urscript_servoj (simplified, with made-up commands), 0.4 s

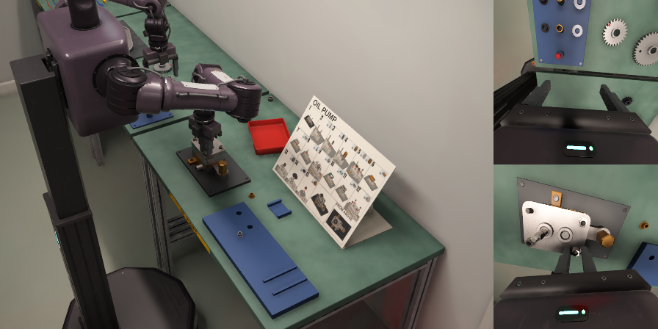R joints 77 18 -104 102 -75 -16 156, 365 -20 84, -1 0 -100, 31 -95 0, 21. L joints 104 80 -117 119 -77 -5 38, 371 355 171, 0 0 -100, 100 1 0, 98. Torso joints 893. Base. Camera -247 -1406 1256, 38 68 -63, 87 -49 0
right: servoj([1.3379, 0.3068, -1.8077, 1.7766, -1.3164, -0.2788, 2.7189])
right: rq_move(206)
left: servoj([1.8126, 1.3915, -2.0442, 2.0736, -1.3389, -0.0790, 0.6717])
left: rq_move(29)
set_torso([0.893])
set_base([0.000, 0.000, 0.0000])

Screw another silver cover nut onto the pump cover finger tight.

right: servoj([1.4720, 0.2691, -1.9552, 1.8048, -1.1884, -0.1871, 2.1205])
left: servoj([1.8105, 1.3908, -2.0457, 2.0724, -1.3357, -0.0807, 0.6708])
set_torso([0.894])
set_base([0.000, 0.000, -0.0003])
